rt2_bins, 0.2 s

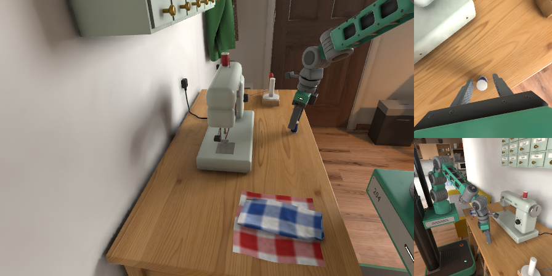R 331 -449 41, 16 -6 -99, -38 -93 0, 54. Camera 487 441 511, 19 -83 -52, -98 -19 -6

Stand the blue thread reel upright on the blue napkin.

0 127 128 122 128 128 128 130
